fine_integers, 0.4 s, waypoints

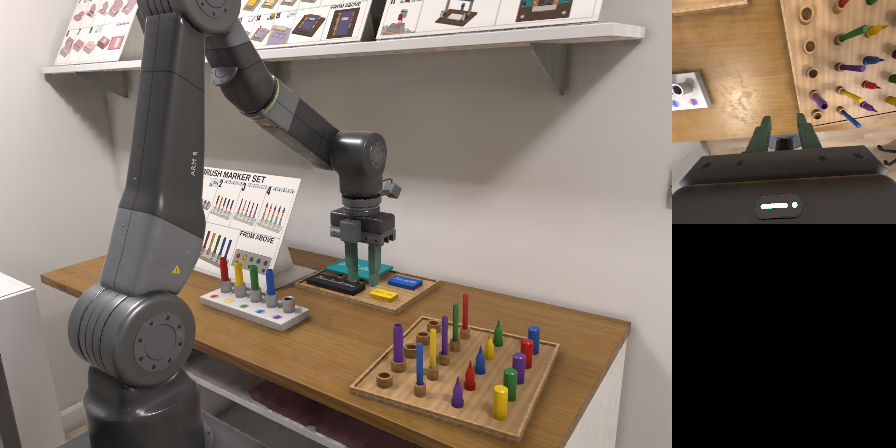R 483 -55 166, 0 1 -100, 0 -100 -1, 36. Base. Camera -267 -615 529, 74 61 -27, 63 -78 -4
48333,-5453,16626,-31338,-43,-14,3607,0,0,0

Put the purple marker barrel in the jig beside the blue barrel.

47573,-12483,13626,-31421,-1,8,3538,32,2,-3
